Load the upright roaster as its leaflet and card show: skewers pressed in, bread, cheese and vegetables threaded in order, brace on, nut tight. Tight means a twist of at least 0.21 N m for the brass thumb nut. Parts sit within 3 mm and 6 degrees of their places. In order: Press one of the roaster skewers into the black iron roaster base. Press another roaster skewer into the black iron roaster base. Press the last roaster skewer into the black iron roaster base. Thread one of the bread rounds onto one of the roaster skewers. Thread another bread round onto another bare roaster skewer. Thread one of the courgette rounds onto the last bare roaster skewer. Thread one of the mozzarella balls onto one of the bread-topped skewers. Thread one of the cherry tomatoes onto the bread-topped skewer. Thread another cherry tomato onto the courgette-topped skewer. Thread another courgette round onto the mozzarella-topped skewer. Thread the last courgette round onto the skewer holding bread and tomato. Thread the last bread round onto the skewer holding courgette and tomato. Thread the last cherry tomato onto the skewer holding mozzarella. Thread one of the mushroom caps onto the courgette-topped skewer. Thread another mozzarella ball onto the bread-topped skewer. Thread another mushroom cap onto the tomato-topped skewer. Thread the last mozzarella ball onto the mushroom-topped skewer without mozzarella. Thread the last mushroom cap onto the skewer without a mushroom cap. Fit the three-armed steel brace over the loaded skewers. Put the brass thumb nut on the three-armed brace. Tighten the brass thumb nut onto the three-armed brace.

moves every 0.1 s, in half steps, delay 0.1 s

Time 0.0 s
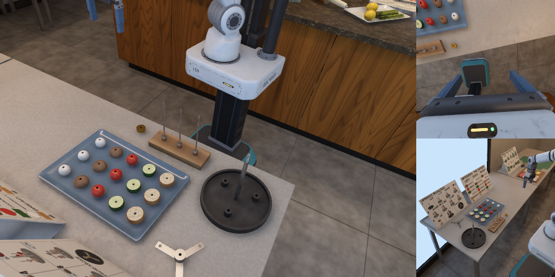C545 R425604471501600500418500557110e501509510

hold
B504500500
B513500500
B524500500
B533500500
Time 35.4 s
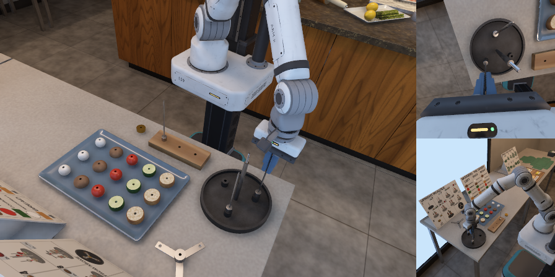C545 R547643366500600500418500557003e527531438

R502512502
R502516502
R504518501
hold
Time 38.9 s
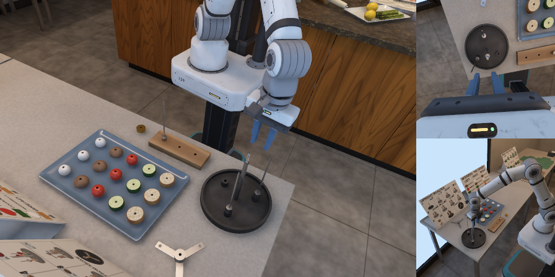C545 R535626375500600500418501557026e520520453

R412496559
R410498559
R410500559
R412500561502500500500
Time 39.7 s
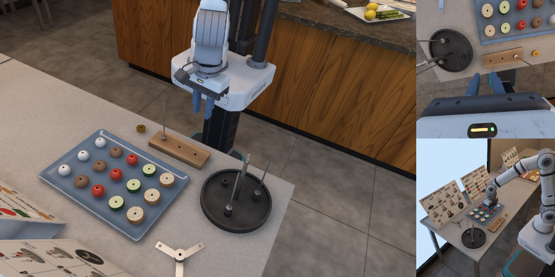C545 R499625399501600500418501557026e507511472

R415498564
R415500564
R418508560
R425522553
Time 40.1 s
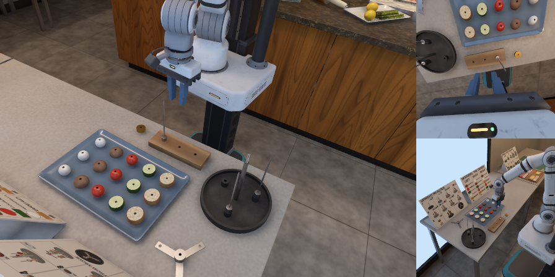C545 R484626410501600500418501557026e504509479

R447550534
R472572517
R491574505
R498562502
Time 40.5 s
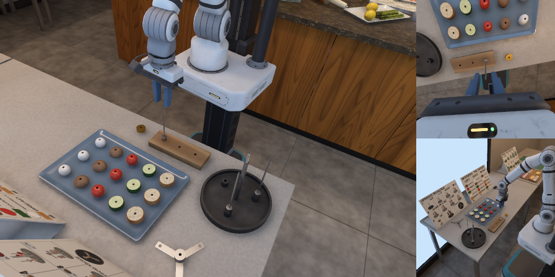C545 R474637416501600501418501557026e499510477

R502544500
R502530500
R500514500
R500506502
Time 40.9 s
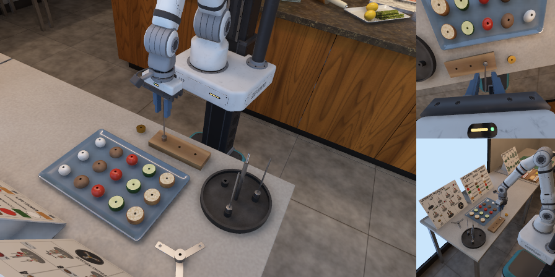C545 R474645417501600501418500557026e496513469

R500500500
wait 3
R502500500500500500474
R506500501
hold
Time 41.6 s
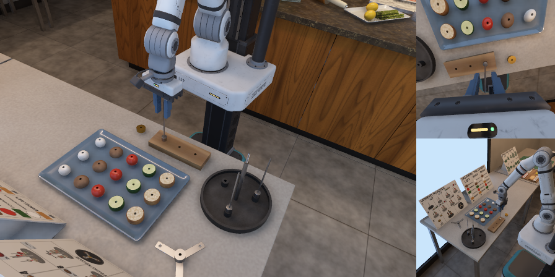C545 R474645417501600501418500557026e496513468

R502500500
hold
hold
hold
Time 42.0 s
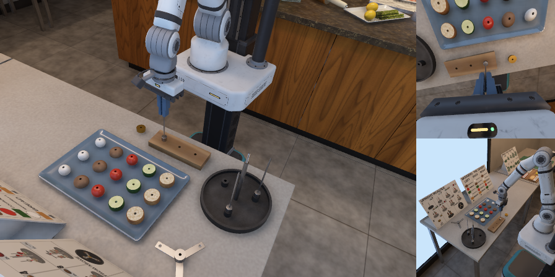C545 R475645417501600501418500557004e496513468

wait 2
R500492500
R502484500
R502468500
R506456501
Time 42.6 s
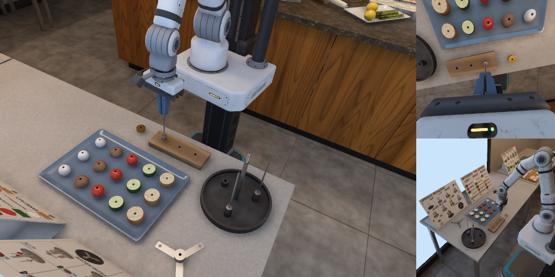C545 R475643417500600501418500557003e497512471

R515450490
R529452477
R549470462
R562488453
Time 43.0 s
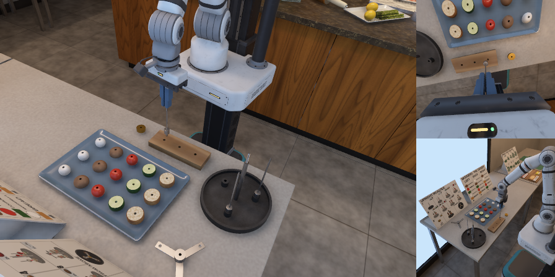C545 R479634414500600500418500557003e501510476

R569500448
R570500444
R571500447
R571498447
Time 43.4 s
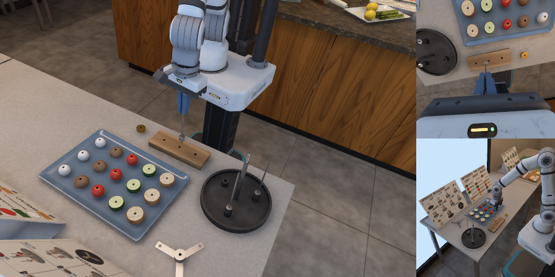C545 R494633403500600501418500557003e505512469

R572500445
R572502443
R570504440
R568502440
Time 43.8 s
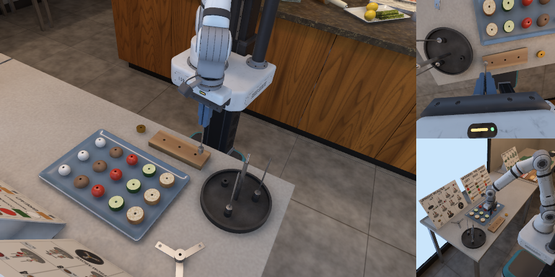C545 R507633393500600501418500557003e509514463

R562500443
R555502451
R543512461
R532520474
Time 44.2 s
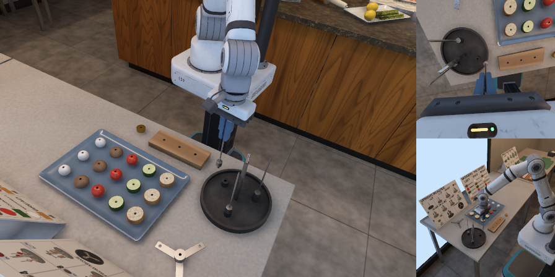C545 R520634382500600501418500557003e514518455

R520520484
R513514490
hold
hold
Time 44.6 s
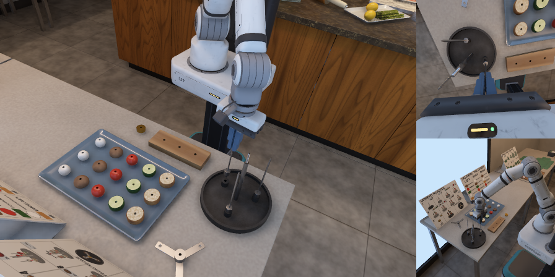C545 R525638378500600501418500557003e516521449

hold
R500500500
hold
hold
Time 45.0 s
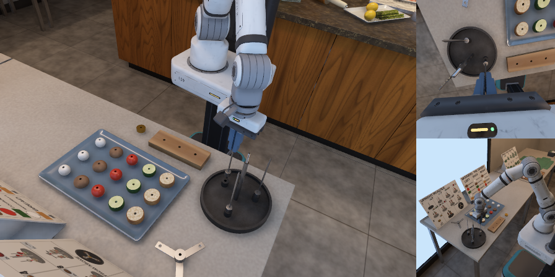C545 R525638378501600501418500557003e516521449

hold
R498500500
R496500498
R496502498
R496502498
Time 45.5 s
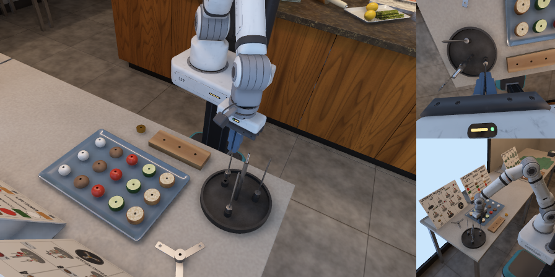C545 R525638377501600501418500557003e516522449

R496502498
R496502498
hold
hold
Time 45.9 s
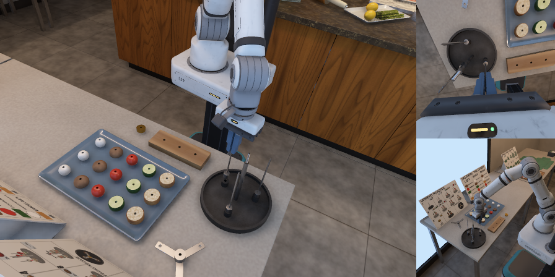C545 R524639377501600501418500557003e516522448

R500498500
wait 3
R500500500
R502502498
R500506498
R500510498
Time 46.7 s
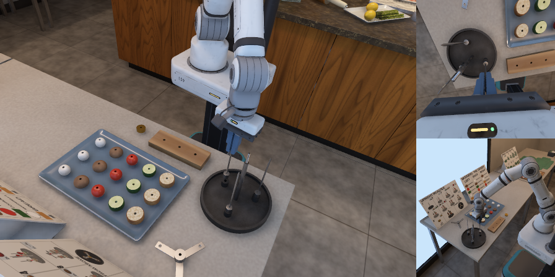C545 R524639377501600501418500557003e516522448

R500512500
R500512500
R500510500
R498506500
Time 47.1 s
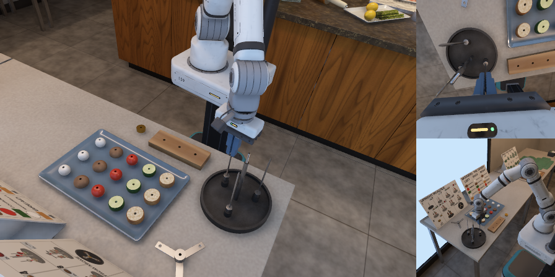C545 R524641376501600501418500557003e516523446

hold
hold
hold
R500502498
R500504498
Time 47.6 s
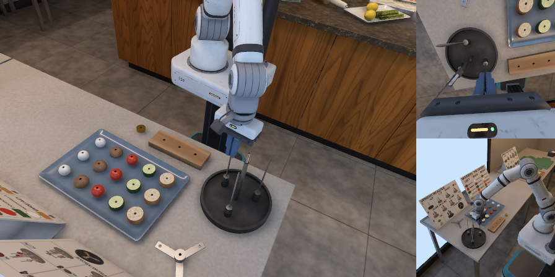C545 R524642377501600501418500557003e516523446

R500510498
R500512498
R500516500
R500516500
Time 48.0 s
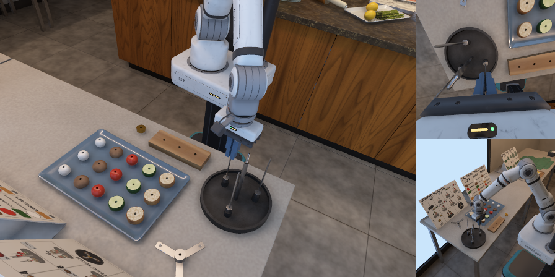C545 R524644376501600501418500557004e516524445

R500518498
R501520496
hold
hold
hold
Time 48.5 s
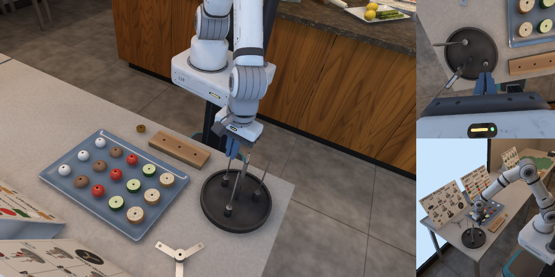C545 R524644377500600500418500557004e516524445

R501518496
R501514496
R501512496
R501508496
R501504496
R501500496
R501498496
R501496496
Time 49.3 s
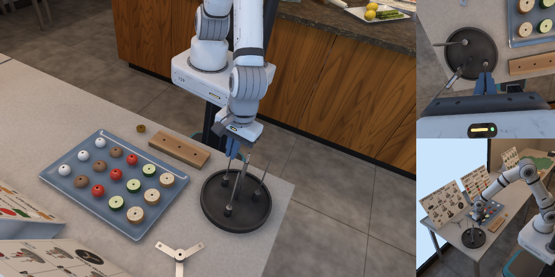C545 R524644377500600500418500557004e516524445

hold
hold
R501496496500500500522
hold
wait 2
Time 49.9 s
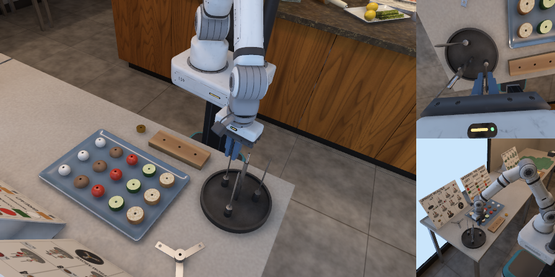C545 R524643376500600500418500557019e516524445

hold
hold
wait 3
R500488502
R500476502
